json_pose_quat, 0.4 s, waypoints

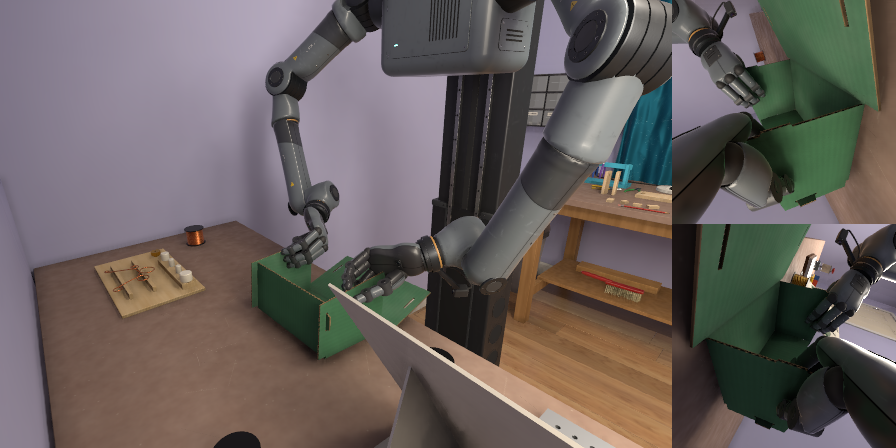R 418 -94 97, 93 3 -37, -3 100 0, 0, tips 11 40 121, 24 53 123, 6 55 122, -13 55 121. L 411 123 100, 92 5 -38, -5 100 0, 0, tips 14 -39 123, 24 -52 124, 6 -53 124, -13 -51 120. Base. Camera 780 575 445, -56 -76 -34, -80 60 -2
{"right": {"position": [0.418, -0.094, 0.097], "rotation": [0.562, -0.015, 0.827, 0.008], "gripper": 0.000, "thumb": [0.011, 0.040, 0.121], "index": [0.024, 0.053, 0.123], "middle": [0.006, 0.055, 0.122], "ring": [-0.013, 0.055, 0.121]}, "left": {"position": [0.411, 0.123, 0.100], "rotation": [0.557, -0.022, 0.830, 0.016], "gripper": 0.000, "thumb": [0.014, -0.039, 0.123], "index": [0.024, -0.052, 0.124], "middle": [0.006, -0.053, 0.124], "ring": [-0.013, -0.051, 0.120]}, "base": [0.000, 0.000, 0.000]}

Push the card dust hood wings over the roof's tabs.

{"right": {"position": [0.416, -0.094, 0.095], "rotation": [0.560, -0.018, 0.829, 0.005], "thumb": [0.016, 0.056, 0.115], "index": [0.024, 0.046, 0.119], "middle": [0.006, 0.052, 0.121], "ring": [-0.013, 0.052, 0.120]}, "left": {"position": [0.411, 0.121, 0.101], "rotation": [0.557, -0.017, 0.830, 0.017], "thumb": [0.017, -0.056, 0.116], "index": [0.023, -0.043, 0.120], "middle": [0.006, -0.048, 0.122], "ring": [-0.013, -0.049, 0.119]}}
